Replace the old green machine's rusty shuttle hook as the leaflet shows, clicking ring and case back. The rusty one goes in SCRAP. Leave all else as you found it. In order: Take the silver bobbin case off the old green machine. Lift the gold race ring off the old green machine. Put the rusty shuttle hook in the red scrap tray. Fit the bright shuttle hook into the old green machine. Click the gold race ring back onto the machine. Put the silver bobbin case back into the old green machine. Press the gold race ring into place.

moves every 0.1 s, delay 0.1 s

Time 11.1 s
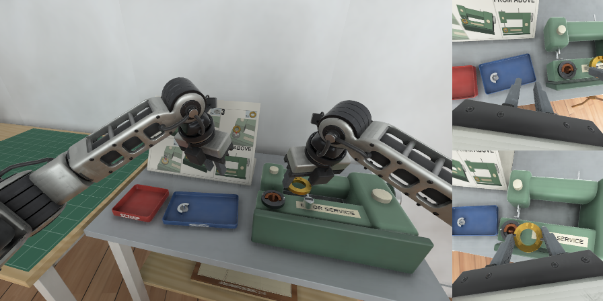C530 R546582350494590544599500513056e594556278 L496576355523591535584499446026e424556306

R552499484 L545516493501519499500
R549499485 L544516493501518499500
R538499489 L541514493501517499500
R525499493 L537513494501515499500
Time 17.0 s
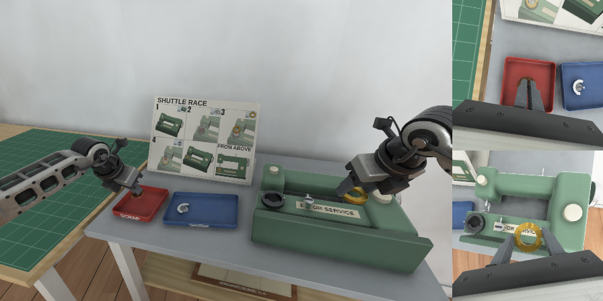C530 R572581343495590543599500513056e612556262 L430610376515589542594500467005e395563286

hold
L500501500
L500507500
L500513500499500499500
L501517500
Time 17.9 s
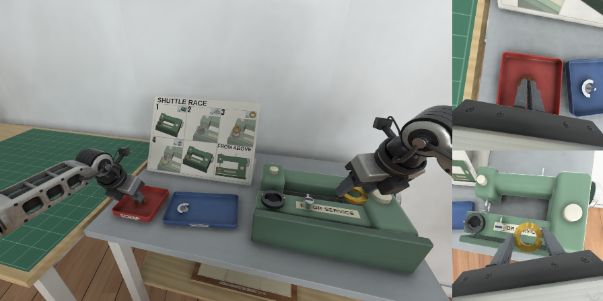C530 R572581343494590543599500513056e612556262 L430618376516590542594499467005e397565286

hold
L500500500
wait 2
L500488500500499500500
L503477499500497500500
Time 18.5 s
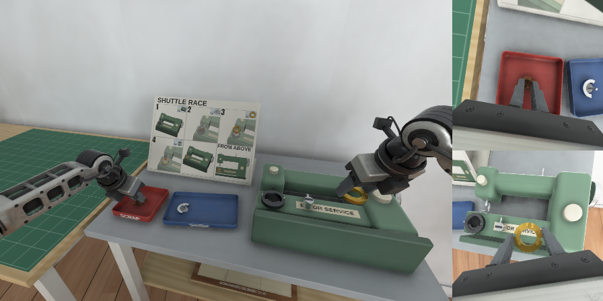C530 R572581343494590543599500513056e612556262 L430618376516590542594499467015e397566286

L514472495500491500500
L528477490499484500511
L538488486499481500500
L543498484499480501500
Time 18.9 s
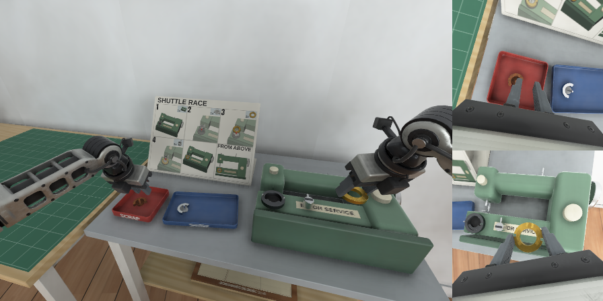C530 R572581343495590543599500513056e612556262 L438608373509590543598499483026e396563287

L545504483499480501500
L545505483500480500500
L542505484500481500500
L539504485499483500500
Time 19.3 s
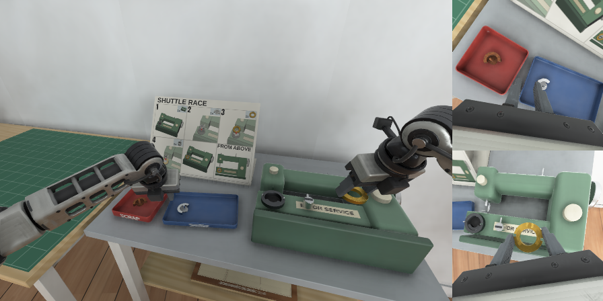C530 R572581343495590543599500512056e612556262 L457609366495590543599500512026e406568292

L530502489499486500500
L520502493500491500500
L510502496500496500500
hold
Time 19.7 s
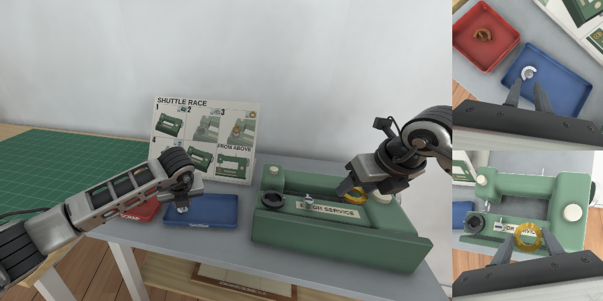C530 R572581343495590543599500513056e612556262 L468610362488590542596500529026e417572297

L500500500
L499500500500500500500
L499501502500500500493
L497505510
L496510518500500500500
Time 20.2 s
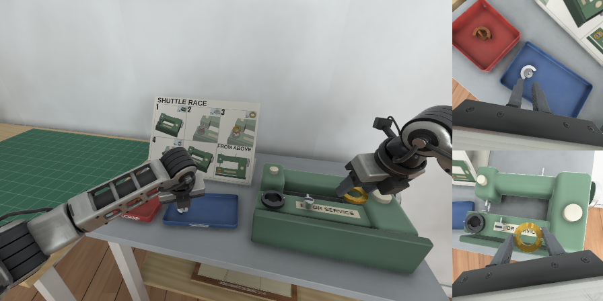C530 R572581343494590543599500513056e612556262 L468611363488590541596500529019e418572297

L495516519
L496519514
L498515507
L500508502
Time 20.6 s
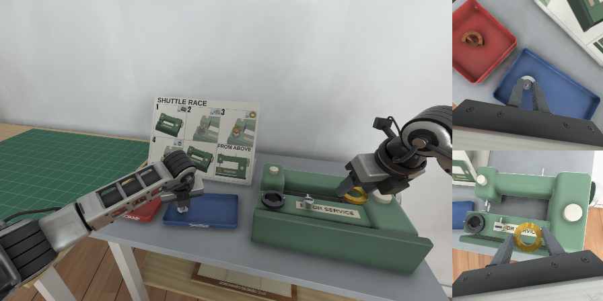C530 R572581343495590543599500513056e612556262 L466617370487590541596500529019e420573298

L500503500
hold
hold
L500500500500499500481
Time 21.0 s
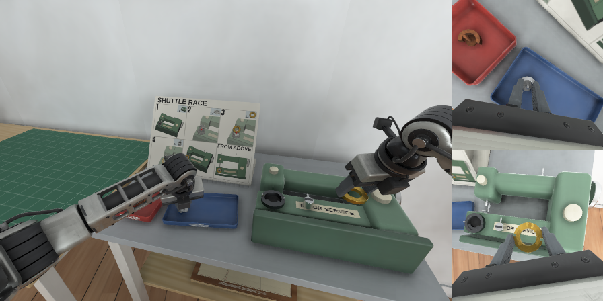C530 R572581343494590543599500513056e612556262 L466619370487590541596500529019e421573297

hold
L500499500500500500500
hold
hold
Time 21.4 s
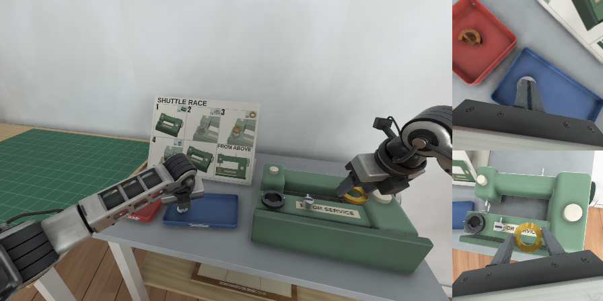C530 R572581343494590543599500513056e612556262 L466619370487590541596500530005e421574297

hold
L502489500
L504479499
L509473498
L514475497
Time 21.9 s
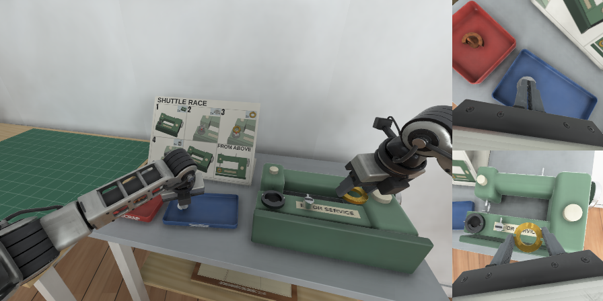C530 R572581343494590543599500513056e612556262 L467614370487590541596500530005e421572298

L511484498
hold
L500500500
hold
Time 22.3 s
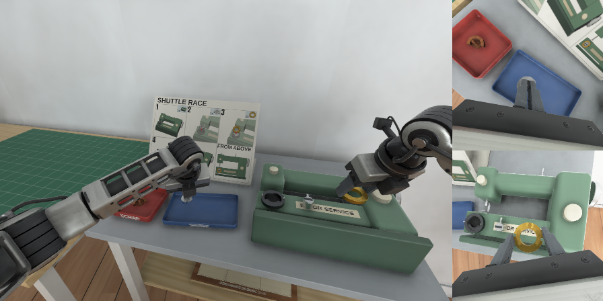C530 R572581343494590543599500513056e612556262 L471607369487590541596500530005e423570300

L502499499500501500500
L509493498500507500500
L516486496500513500500
L522481495500517500500
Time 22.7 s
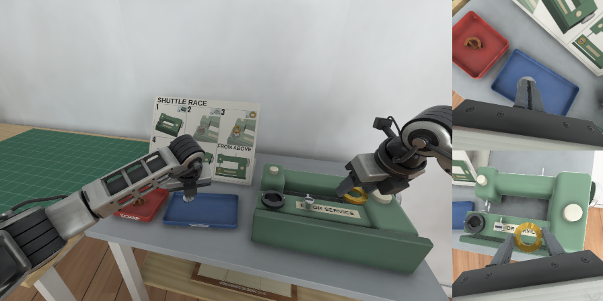C530 R572581343495590543599500513056e612556262 L473605368490590542597500523005e423570301

L524479494500518500500
L525479494500519500500
L525479494500519500500
L525480494500519500500
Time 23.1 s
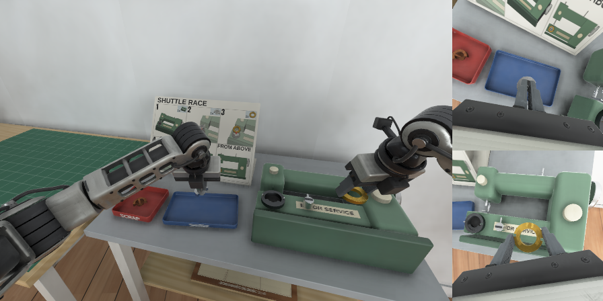C530 R572581343494590543599500513056e612556262 L483597366501590543600500496005e424566303

L525480494500519500500
L526482494500519499500
L527484493500519499500
L529487493500519500500
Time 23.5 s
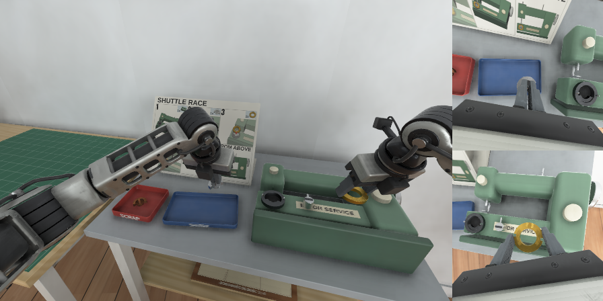C530 R572581343495590543599500513056e612556262 L494589363514590541595500469005e427563305

L530490493500519500500
L531494493500518500500e517498504
L530496493500518500500e518500503
L531498492500519500500
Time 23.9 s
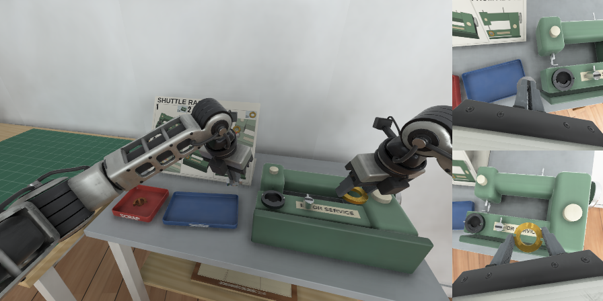C530 R572581343495590543599500513056e612556262 L507585360524590536583500444005e434560308

L531499493500519500500
L532500492500519500500
L532501492500519499500
L531505493500518499500
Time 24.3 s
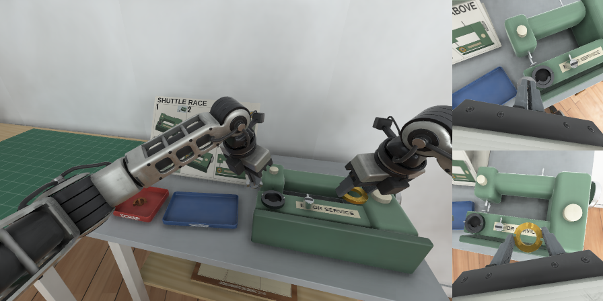C530 R572581343495590543599500512056e612556262 L520585357533590528564500423005e442559309

L528509493500516500500
L521512495501510500500
L513514497
L505512499
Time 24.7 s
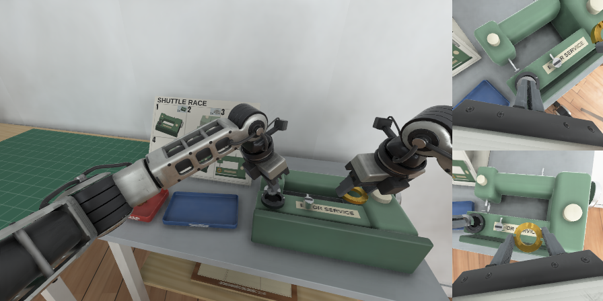C530 R572581343495590543599500513056e612556262 L531589355538590521548501412005e449559309

L501507500
hold
hold
hold
L499501500499500500500
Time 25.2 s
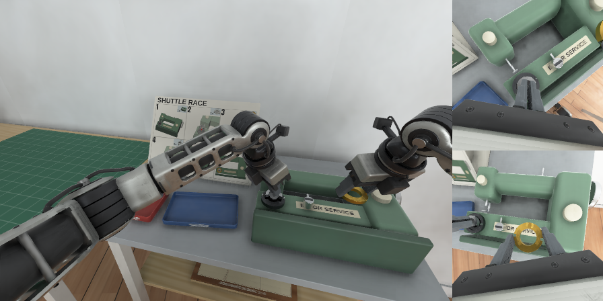C530 R572581343494590543599500513056e612556262 L532591354538590522548501412005e450560308

L499502500499500501500
L499504499499500501500
L500506499
hold
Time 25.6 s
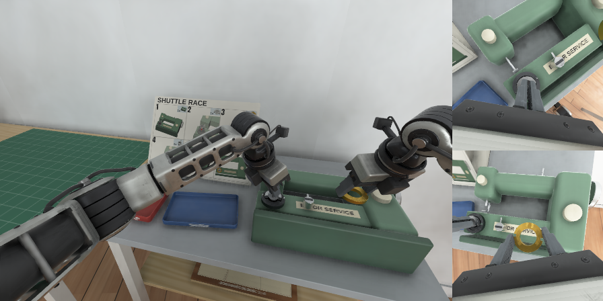C530 R572581343494590543599500513056e612556262 L531593354537591520548500412005e450560308

hold
hold
L500502500
L500504500500500500515
L500504500500500500510
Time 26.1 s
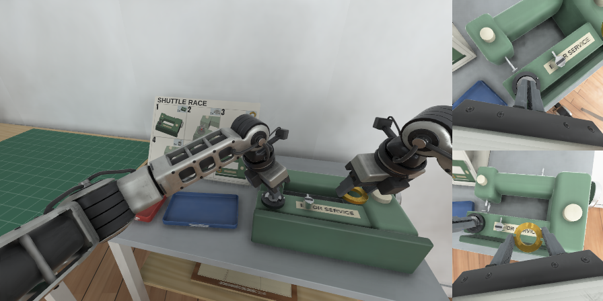C530 R572581343494590543599500513056e612556262 L532594354537591520548500412005e450561308

hold
hold
hold
hold
L500488500
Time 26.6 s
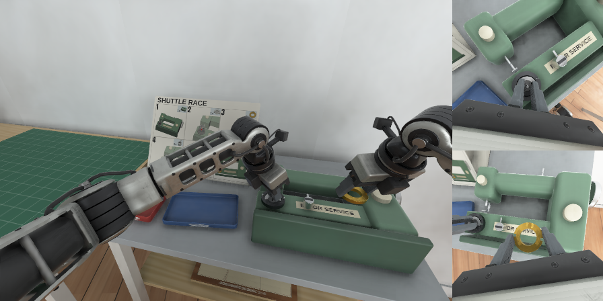C530 R572581343494590543599500513056e612556262 L532595354537591520548500412015e450562308

L497476501500499500500
L485466501500494500500
R499500500 L470465502500487500515
R491500503 L455473503500483500500
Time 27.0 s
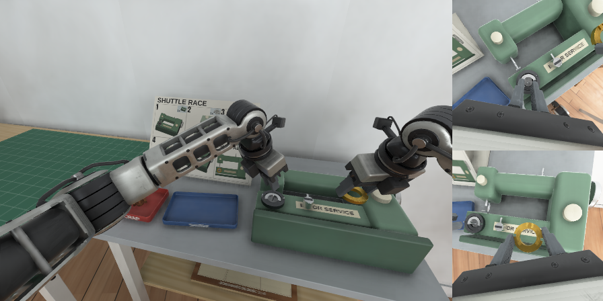C530 R572581343494590543599500513056e612556262 L527584355536591523553500416015e448558309

R482501505 L446486504499481500500e462503497
R469502509 L442494504499480500500
R460503512 L442495504499480501500
R454503514 L443494504500480501500
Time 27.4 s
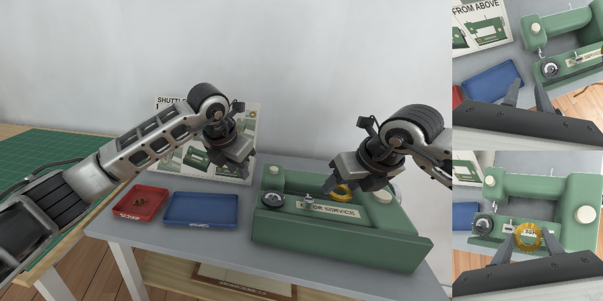C530 R563582346494590543599500513056e608557266 L505577356529590532575500434030e433557308

R453503513 L446495503500481501500
R452503513 L457496502499485500500
R454505513 L471497502499490500500
R460509512 L486499501
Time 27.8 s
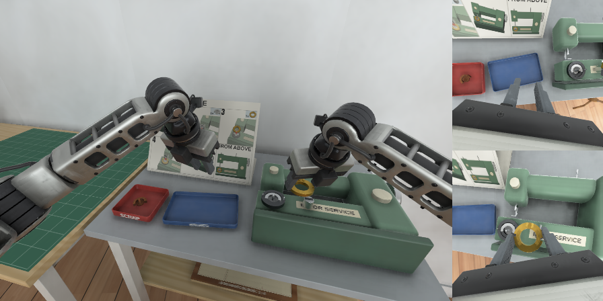C530 R543583351495590543599500513056e595557277 L485575357520591537589499454030e419557304

R467513510 L495500500500499501500
R479515506 L500500500
R489515503
R497511501
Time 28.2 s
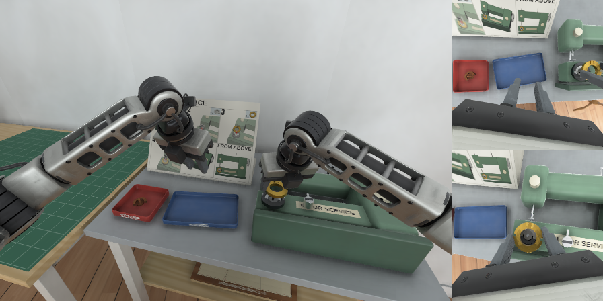C530 R531589355495590543599500512056e584558283 L482575357518591538590500456030e416557303

R499505500
hold
R500501500
hold
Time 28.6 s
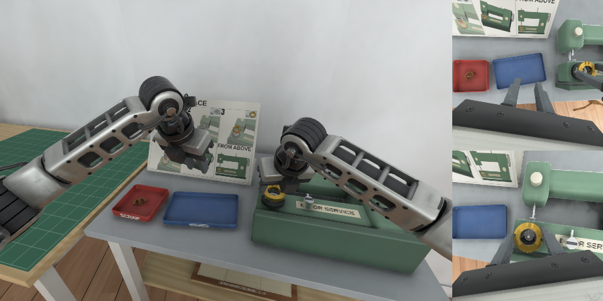C530 R530591355495590543599500513056e584560283 L482575357518591538590500456030e417557303

hold
hold
R500501500
R500505500
R500508500
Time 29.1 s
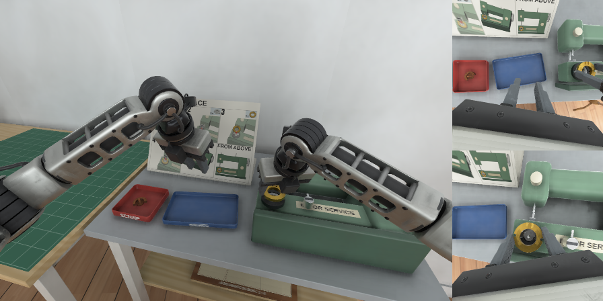C530 R530591355494590543599500513056e584560283 L482575357518591538590500456030e417557303

R501506500
hold
R500500500
hold
R499500500500500500504
R500502500
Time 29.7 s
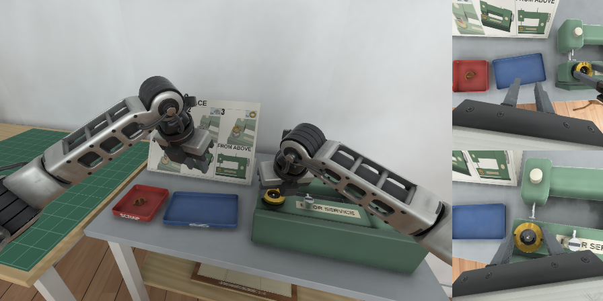C530 R530594355495590543599500513056e584561282 L482575357518591538590500456030e417557303

R500503500
R500505500
R500505500
hold
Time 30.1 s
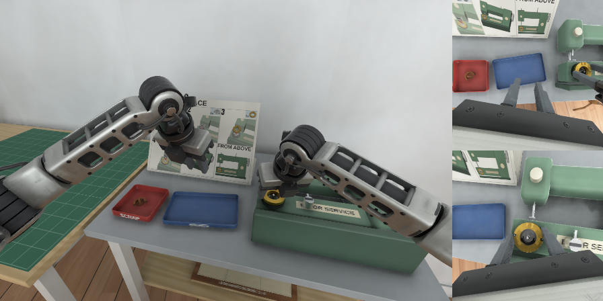C530 R530594355495590543599500512056e584561282 L482575357518591538590500456030e417557303

hold
R500501499500500500507
R500499499
hold
hold
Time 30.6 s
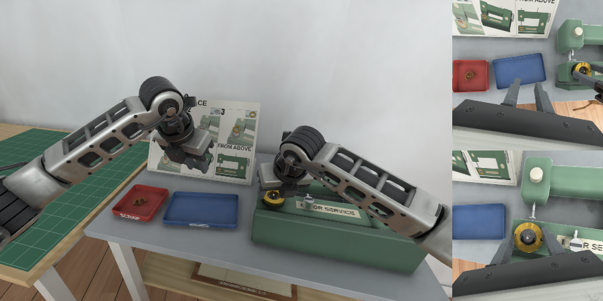C530 R530595355494590544599500512056e584561282 L482575357518591537590500456030e417557303

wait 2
R500501500
R500503500
hold
R500503499499500500514
R500503499499500500509
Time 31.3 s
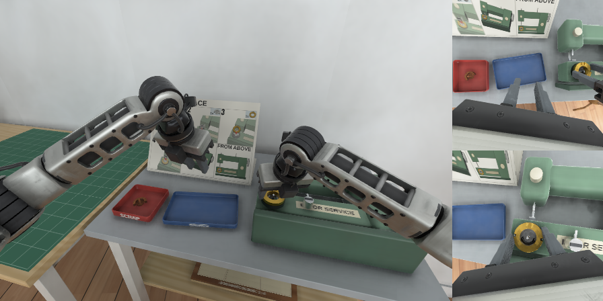C530 R530595355494590544599500512059e584562282 L482575357518591538590500456030e417557304

R500499500
R501487500
R504476499500501500500
R517475494500508500500
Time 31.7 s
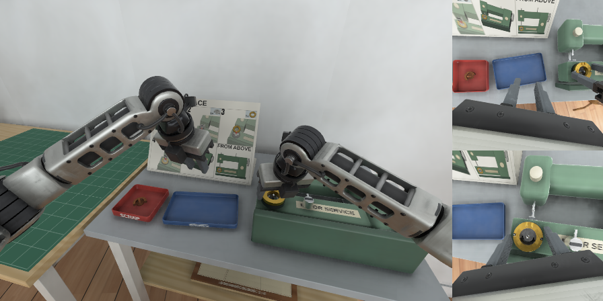C530 R530593355494590543599500513066e584561282 L482575357518591537590500456030e417557303

R530482488500516500500
R539492485500519500500
R540500485500519500497
R532503488500515500500
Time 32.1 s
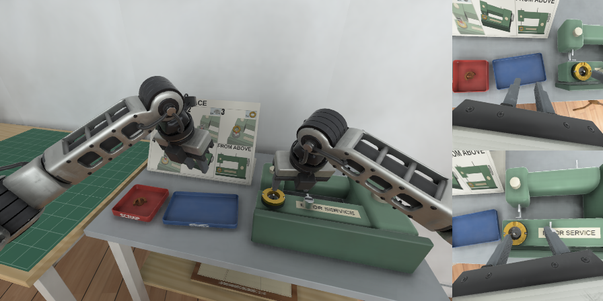C530 R543586350504590543600500491066e593559278 L482575357518591538590500456030e417557303

R522503492499510500497
R511502496499505500500
R504501499500502500497
hold
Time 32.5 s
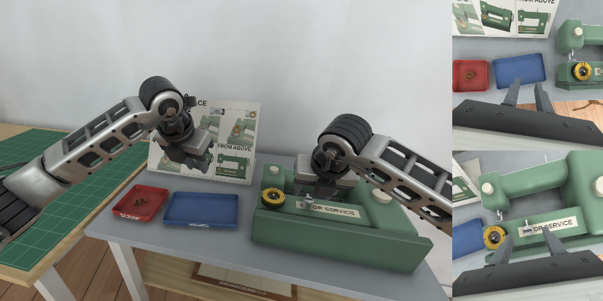C530 R551587347509590542597500478059e596559276 L482575357518591537590500456030e417557303

R499500500500500500497
hold
R499500500500500500497
hold
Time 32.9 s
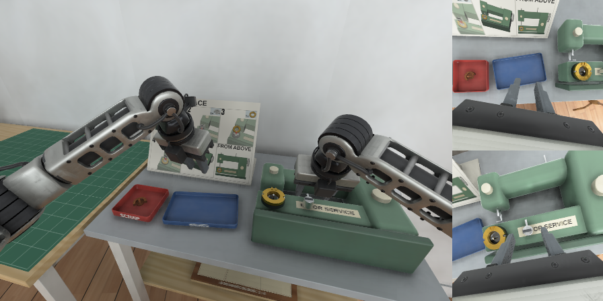C530 R551587347509590542597501477053e596559276 L482575357518591538590500456030e417557303

R500500500500500500497
hold
R500500501500500500490
R501504505
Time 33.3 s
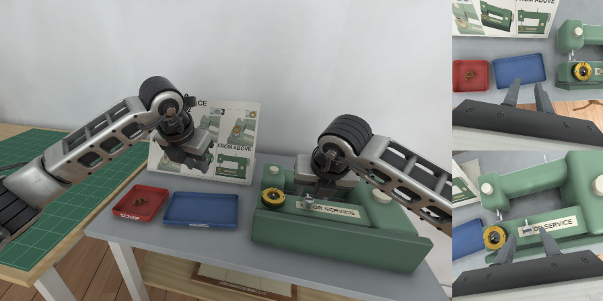C530 R551587347509590542597501477047e596559276 L482575357518591538590500456030e417557303

R502508509500500499500
R503513508
R502514505
R501511503
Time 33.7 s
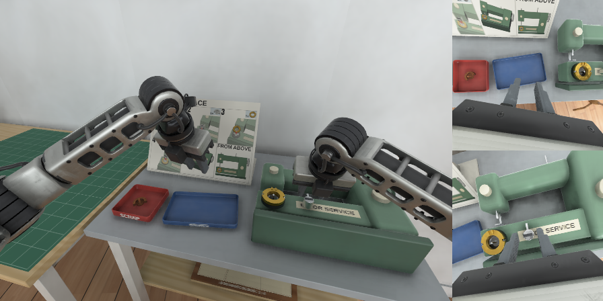C530 R552590350510590542597500477037e595560276 L482575357518591538590500456030e417557303

R500507501
hold
hold
hold
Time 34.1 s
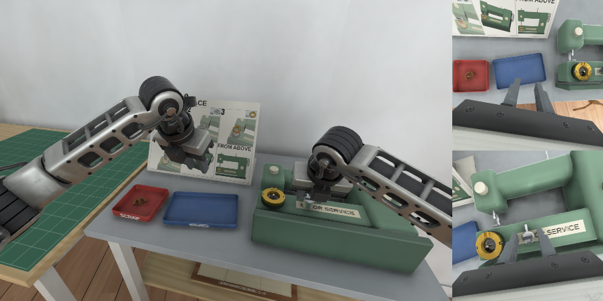C530 R552593350510590542597500477037e594561276 L482575357518591538590500456030e417557303

R500500500500500500462
hold
hold
hold
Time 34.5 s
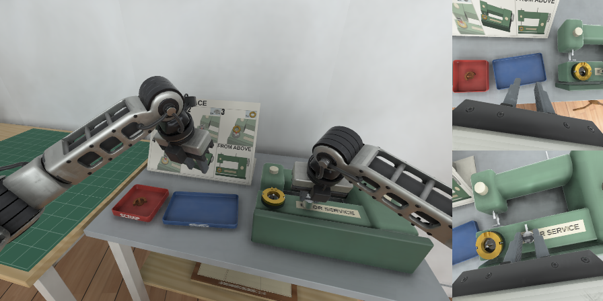C530 R552593350510590542597500477023e594561276 L482575357518591538590500456030e417557303

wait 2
R499489500
R496480501e495494506
R482477505
R466482508
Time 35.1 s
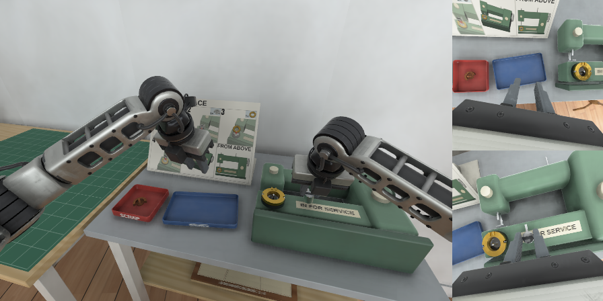C530 R551588351510590542597500477023e594560277 L482575357518591538590500456030e416557304

R459489509
R460498508500500499500
R469505507
R479506505
